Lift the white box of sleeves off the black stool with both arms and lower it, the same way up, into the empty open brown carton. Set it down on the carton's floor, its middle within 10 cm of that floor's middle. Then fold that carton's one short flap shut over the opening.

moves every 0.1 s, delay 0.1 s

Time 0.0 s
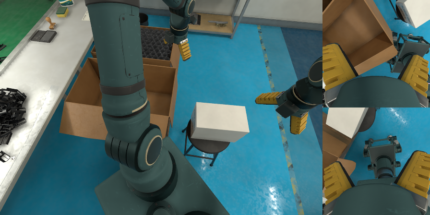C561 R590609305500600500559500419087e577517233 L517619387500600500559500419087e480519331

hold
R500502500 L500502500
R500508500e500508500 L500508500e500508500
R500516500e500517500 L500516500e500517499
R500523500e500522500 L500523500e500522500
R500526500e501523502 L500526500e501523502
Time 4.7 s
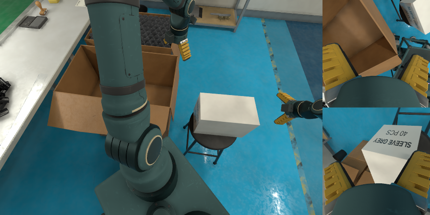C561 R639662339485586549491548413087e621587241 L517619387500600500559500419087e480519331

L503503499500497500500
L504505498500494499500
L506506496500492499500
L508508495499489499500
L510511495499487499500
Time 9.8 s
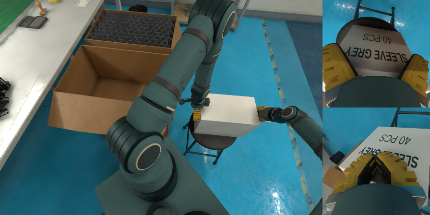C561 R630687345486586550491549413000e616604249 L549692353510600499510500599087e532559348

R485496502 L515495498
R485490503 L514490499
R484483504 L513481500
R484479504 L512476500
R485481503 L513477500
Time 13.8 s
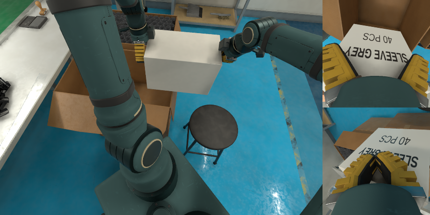C561 R560611373489586550488549413000e584547268 L480615383510599498513500599087e470513318

R434496509 L462498508
R436496509 L464498508500502499500
R436496508501499502500e468500516 L464498508
R435496508e466502516 L463499508
R434496508 L463499508
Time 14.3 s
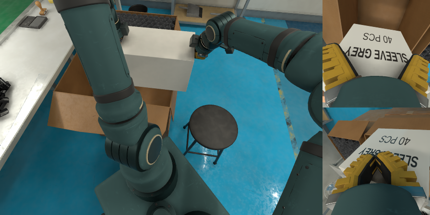C561 R538611377490586550487548413000e568546276 L457615387510599498513500599087e468516322

R434496508 L462499509
R434496508501499503500 L462499509
R435497508 L463499509500502499500
R437496507 L465499509
R441496506501499502500 L469500508
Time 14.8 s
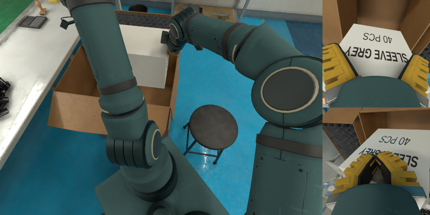C561 R512611382490586550487548414000e551548283 L431615392510600498513500599087e466523332

R447498505 L475502507
R454502504 L483505506500503499500
R467506502 L496509504
R477508499 L506512501
R483504498 L512508500
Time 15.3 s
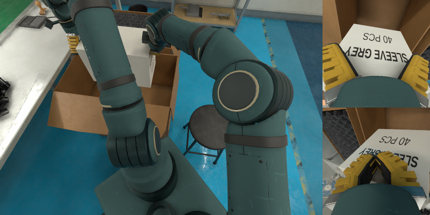C561 R495614385490586550487549414000e537553287 L414618396509600498513500599087e462531341

hold
hold
hold
R484501499 L513505500
R484508499 L513511500
R484515499e496509505 L512518501
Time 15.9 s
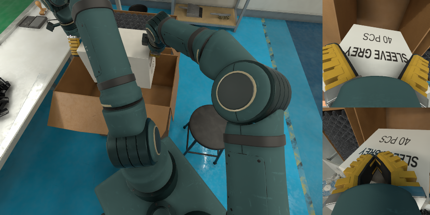C561 R494616385490586550487549414000e537554288 L414620396509600498513500599087e461533342

R484520499e496511505 L513524501
R485527499e494514506 L513531500
R484533498e492516507 L513536500
R484538498 L513541500
R484541499 L513544500
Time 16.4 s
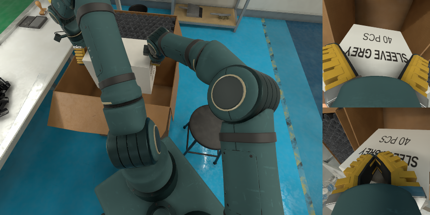C561 R494630385490586550487549414000e537560290 L414634396509600498513500599087e460539347

R485543499 L513546500
R485542499 L513546500
R485543499 L513547500
R484542499 L513546500
R485543499e490533506 L513547500
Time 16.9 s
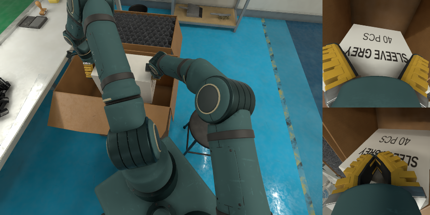C561 R494654385490586550487549414000e533572294 L414658396509600498514500599087e457553355

R485543500 L514547500
R486543500 L514547500
R485542500 L514546500
R486540499 L514544500
R486537500 L515541500
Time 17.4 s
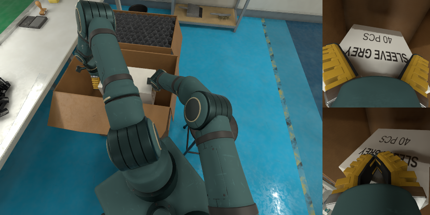C561 R494679385490586550487548414000e529590297 L414683396509600498514501599087e453571361

R486532500 L515536500
R486526500 L515530500
R487519500 L515523501
R487515500 L515519500
R487510501 L515515501
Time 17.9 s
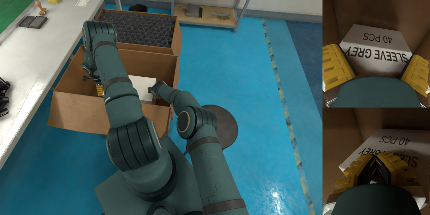C561 R494697385490586550487548413000e526607296 L413700395509600498514501599087e450585363

R488507500501499502525 L514512500
R495501499 L509506501
R502498498 L501501502
R509492497 L491496504
R515484497 L482490504
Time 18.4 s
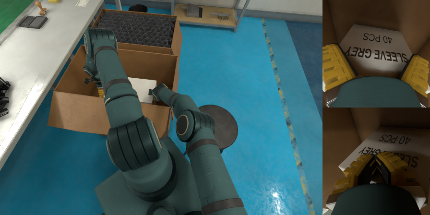C561 R494700384488586550487549414000e526611295 L413705396511599498515500599087e448590363

R512470496e516462506 L483476502
R504457496 L492462501
R501446496 L496450501
R501443496 L496446500
R500445495 L496446500
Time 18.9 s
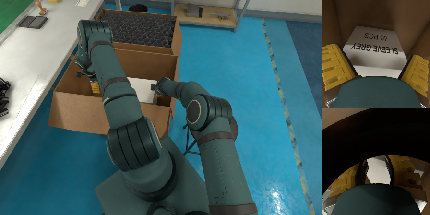C561 R498686383488585551487549414033e531589297 L408693397511599498516500599087e447580361

R499444496 L497445501
R504445493 L496444501
R512450490500501501509e521459488 L496445501
R526466485501502502500e525462486 L496446501
R541484479502502503518e523465485 L496447500
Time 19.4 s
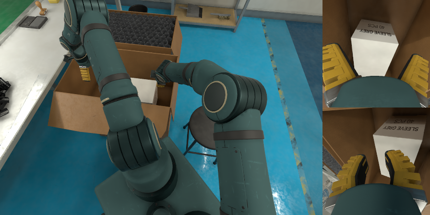C561 R500654379488585551486550414033e538565292 L405661398510599498516500599087e451559356

R548496476502502503500e515468484 L496452500
R551500475502502503518e509472485 L497458501500500500500
R551502476502502503500 L498469501
R550502477502503503508 L499479501
R551502476502503503500 L499489500
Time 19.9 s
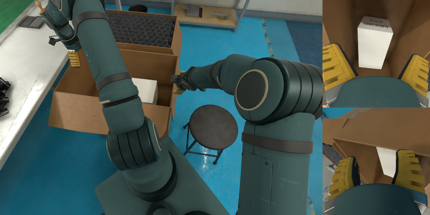C561 R524650367485582555480552417061e545548284 L404637398510599499516500599087e454546350

R549502476503503502508 L499497500
R549502476503503502500
R547505475503503503507
R539512472505505506500
R523522470507507509500
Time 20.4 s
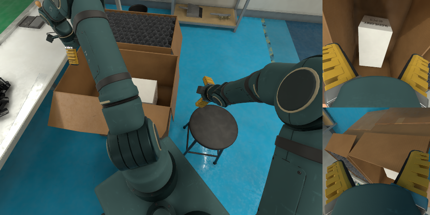C561 R551652354484578561473556421086e557543278 L403635398510599498516500599087e454545349

R499531472509508511500
R480536476510509511500e484528522
R468538479511510511500e478536526
R465537481511510511500e481541525
R468533483509509510500e487542520
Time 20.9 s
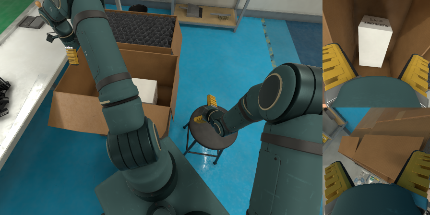C561 R549667340481564575451560437086e554554286 L403635398510599498516500599087e454545350

R473528485508508508500e491539516
R479522489506506506500e495532511
R486515493504504505500e497523507
R493508496
R497502499501500501500
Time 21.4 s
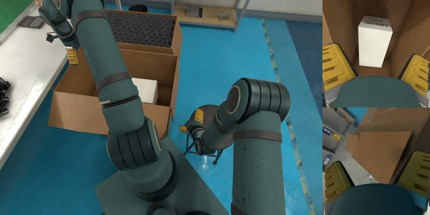C561 R536681333484551584435559452086e550572293 L403634398510599498516500599087e454545350

hold
hold
R497506503
R493513507
R489522511
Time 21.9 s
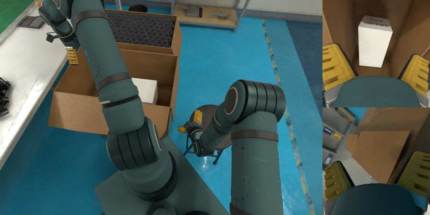C561 R535682334483550585435559452086e549574294 L403634398510599498516500599087e454545350

R486527514e489528506
R484531515e485530506
R483531516e485532505
R486528518
R490522519
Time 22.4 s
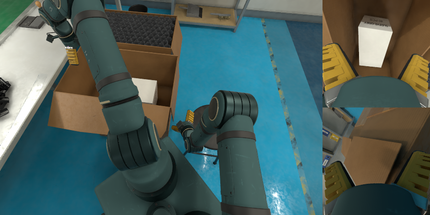C561 R527698341483550585435559452086e544589297 L403635398510599498516500599087e454546350

R496514519
R500505519
R504500518
R507499516e501500500
R515498509
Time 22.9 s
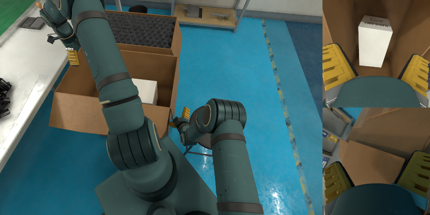C561 R525705351483550585435559452086e543597297 L403636398510599498516500599087e453546350

R523495501
R528493498
R528491498
R528489497e516488497
R530485497e515486497
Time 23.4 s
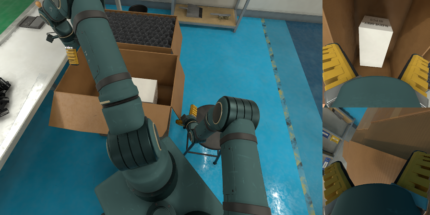C561 R536701352483551585435559452086e550593296 L403635398510599498516500599087e454545350

R531478496
R533470497501501500500
R531464496502501500500e519467491
R527459497e514464490
R521455497503500500500e512460488
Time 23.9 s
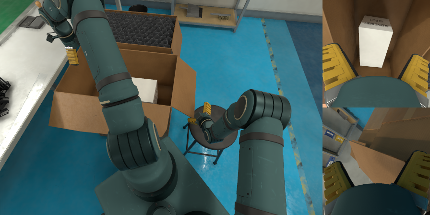C561 R552688349483550585435559453086e560581293 L403635398510599498516500599087e453545350

R516452498503500501500e510460486
R510451499504501501500e507459484
R504450500504501501500e503458483
R498449502504500501500e499459482
R493451504503500501500e493461482
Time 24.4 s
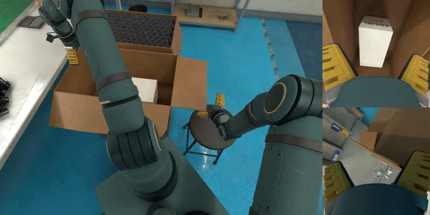C561 R560664347483545588434561456086e564560286 L403635398510599498516500599087e454545350

R486453507503499500500e488464483
R480455509504499499500e485467484
R474459510504497498500e482472486
R469463512504496498500e479477489
R464469513504494497500e476482493
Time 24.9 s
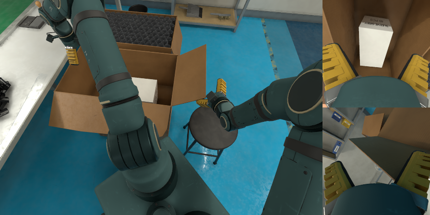C561 R552640351481540590436564458086e558541277 L403634398510599498516500599087e454545350

R461475513504494496500
R458483512504493495500
R454488513505493495500
R452496512504493495500e469503506 L500500500
R453503510503493495500e467507508
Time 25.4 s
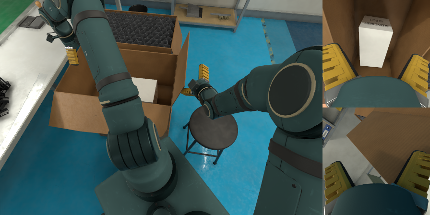C561 R533629357474536590445571456086e546536275 L403635398510599498516500599087e454545350

R454511509503492495500e469512511
R457517508503492494500e472517512
R461523507502492494500e474522514
R465528505502493494500e476525514
R473528504502495496500e480525513
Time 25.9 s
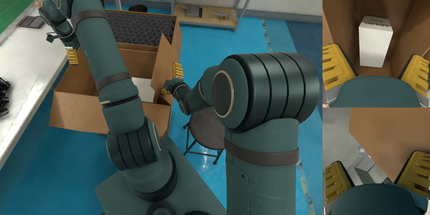C561 R507635362464534587461579452086e530543281 L403635398510599498516500599087e454545350

R480526503501497498500e484523511
R487520502501498499500e489518509
R490517501e492515507
R493514501e494512505
R495512501
